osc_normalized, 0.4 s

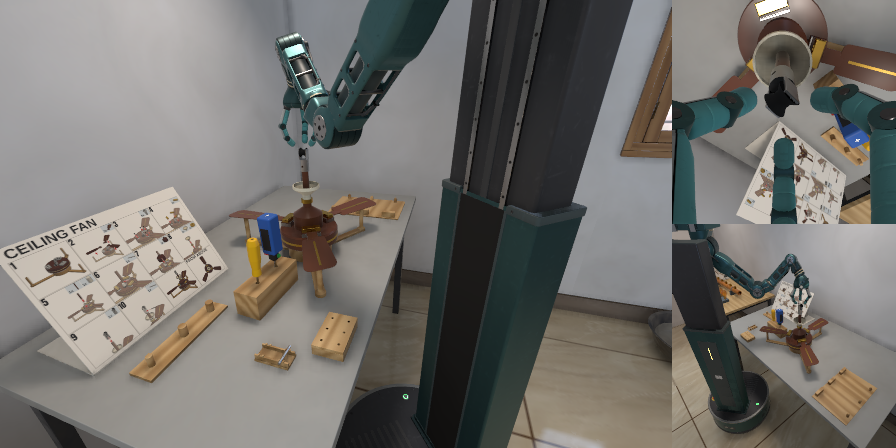R 146 -501 1101, 1 1 -100, 42 91 1, 48, tips 0 -33 152, 28 16 152, -27 16 152. Base. Camera 371 418 1249, -30 -86 -41, -94 34 -3

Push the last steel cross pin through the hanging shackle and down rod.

[0.000, 0.000, 0.000, 0.000, 0.000, 0.000, -0.37, 0.000, -0.212, 0.032, 0.182, 0.105, 0.026, -0.182, 0.108, 0.026, 0.000, 0.000, 0.000]
